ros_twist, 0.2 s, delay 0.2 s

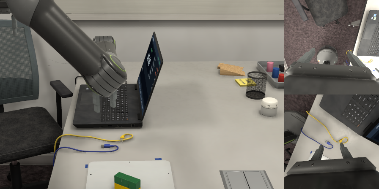R 345 -459 133, 0 0 -100, 64 -77 0, 55. L 604 -53 319, 0 0 -100, 0 -100 0, 110. Camera -1109 -566 778, 92 -1 -38, -1 -100 0

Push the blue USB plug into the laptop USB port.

right_twist: {linear: {x: -0.009, y: 0.000, z: -0.010}, angular: {x: 0.00, y: -0.01, z: 0.07}}
right_gripper: {position: 0.055}
left_twist: {linear: {x: 0.000, y: 0.000, z: 0.000}, angular: {x: 0.00, y: 0.00, z: 0.00}}
left_gripper: {position: 0.110}
